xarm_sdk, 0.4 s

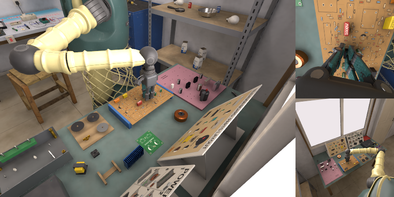R 492 -553 61, 0 0 -100, -68 73 0, 12. Base. Camera 644 -1177 629, -18 71 -68, 97 24 0
arm.set_servo_cartesian([492.2, -552.5, 60.8, 179.8, 0.0, -137.3])
arm.set_gripper_position(92)
base.move(0.0, 0.0, 0.0)

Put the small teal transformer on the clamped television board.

arm.set_servo_cartesian([491.4, -552.1, 52.8, 179.8, 0.0, -137.3])
arm.set_gripper_position(52)
base.move(0.0, 0.1, 0.0)
